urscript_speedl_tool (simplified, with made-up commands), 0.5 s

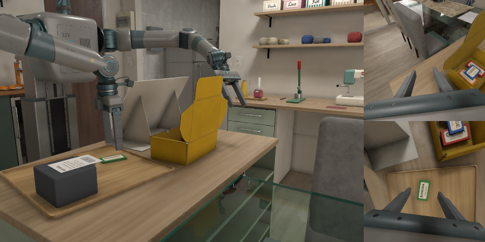R -232 277 931, 5 100 4, 55 0 -83, 90. L 231 178 1166, 29 72 -64, -89 -5 -46, 56. Base. Camera 345, 0 21 98, 100 0 0

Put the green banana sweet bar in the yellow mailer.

right: speedl(in_tool([-0.011, -0.002, 0.081, 0.00, 0.00, 0.00]), a=5)
right: rq_move(119)
left: speedl(in_tool([0.000, 0.000, 0.000, 0.00, 0.00, 0.00]), a=5)
left: rq_move(143)
set_base([0.000, 0.000, 0.000])
